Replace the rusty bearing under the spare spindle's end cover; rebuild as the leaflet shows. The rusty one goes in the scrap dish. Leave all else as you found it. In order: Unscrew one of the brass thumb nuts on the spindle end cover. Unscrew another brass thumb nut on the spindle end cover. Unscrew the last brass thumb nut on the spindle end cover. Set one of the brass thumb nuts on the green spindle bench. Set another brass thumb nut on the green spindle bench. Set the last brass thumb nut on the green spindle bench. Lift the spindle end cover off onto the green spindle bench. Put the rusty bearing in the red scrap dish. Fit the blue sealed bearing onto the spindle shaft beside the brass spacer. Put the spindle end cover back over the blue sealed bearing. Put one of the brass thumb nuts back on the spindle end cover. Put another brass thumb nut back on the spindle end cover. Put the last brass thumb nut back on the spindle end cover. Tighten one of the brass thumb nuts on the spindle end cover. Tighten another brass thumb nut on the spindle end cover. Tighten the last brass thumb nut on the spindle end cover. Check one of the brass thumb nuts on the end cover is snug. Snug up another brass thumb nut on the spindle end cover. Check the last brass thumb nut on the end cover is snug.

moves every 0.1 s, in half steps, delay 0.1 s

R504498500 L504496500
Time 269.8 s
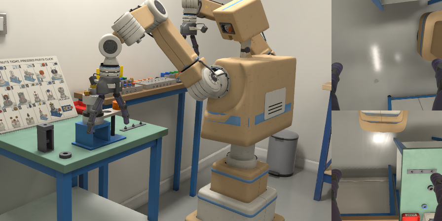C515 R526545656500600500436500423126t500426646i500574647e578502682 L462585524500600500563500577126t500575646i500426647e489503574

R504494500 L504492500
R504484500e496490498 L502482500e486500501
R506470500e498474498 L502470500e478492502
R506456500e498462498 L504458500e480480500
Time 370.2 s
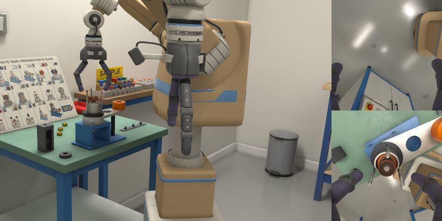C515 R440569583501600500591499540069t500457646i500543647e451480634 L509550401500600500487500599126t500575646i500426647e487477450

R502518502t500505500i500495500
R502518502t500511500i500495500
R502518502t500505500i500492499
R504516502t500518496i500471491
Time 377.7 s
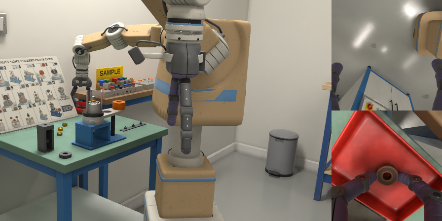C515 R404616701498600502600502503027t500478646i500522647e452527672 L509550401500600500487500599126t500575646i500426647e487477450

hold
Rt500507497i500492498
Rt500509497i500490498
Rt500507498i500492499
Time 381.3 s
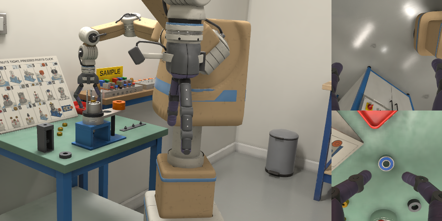C515 R419607666501600500598499522044t500469646i500530646e464516684 L509550401500600500487500599126t500575646i500426647e487477450

R500540500
R502534502
R502528502
R502516500
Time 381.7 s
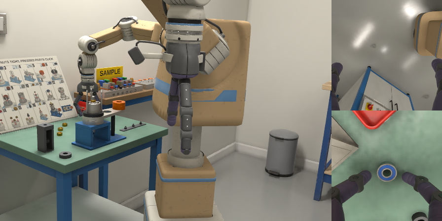C515 R419616666501600500598499522044t500469646i500530646e462520683 L508550401500600500487500599126t500575646i500426647e487477450

hold
hold
Rt500505500i500496500
hold
hold
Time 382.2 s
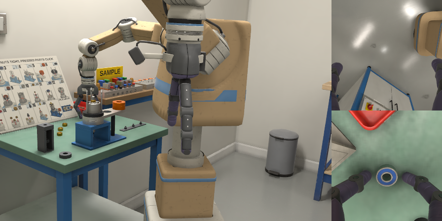C515 R418617666501600500598499522043t500470646i500530646e462520683 L509550401500600500487500599126t500575646i500426647e487477450

Rt500505500i500496500
Rt500505500i500496500
hold
Rt500505500i500496500
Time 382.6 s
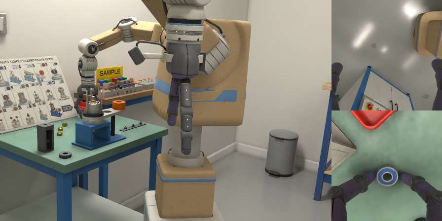C515 R418617666500600500598500522030t500478646i500524646e462520683 L509550401500600500487500599126t500575646i500426647e487477450

Rt500505500i500496500
Rt500501500i500499500
R504492500t500504498i500493498
R504478502t500508497i500487496
R502462500t500511496i500484495
R502446500t500507498i500490497
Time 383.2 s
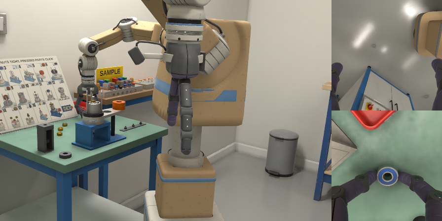C515 R418616666500600500598500522028t500479646i500523646e463519683 L508550401500600500487500599126t500575646i500426647e487477450

R502452500t500505499i500494499
R502472500i500493498
Ri500494499
Ri500493498
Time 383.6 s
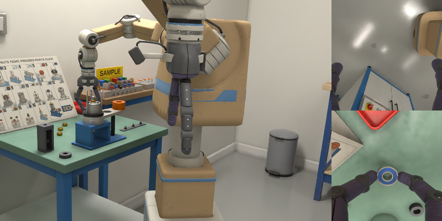C515 R418607666500600500598500522027t500479646i500523646e464516684 L509550401500600500487500599126t500575646i500426647e487477450

hold
R501486488
R501464468500498500500
R500446444500496500500
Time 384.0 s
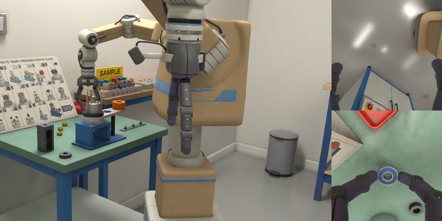C515 R418607665501600500598499522027t500479646i500523646e464516684 L509550401500600500487500599126t500575646i500426647e487477450

R500440422500494500500e474460470
R499440408500494500500e465448455
R500442404500496500500t500506498i500490497e464446447
R502442402500496500500t500507497i500489496e465448441
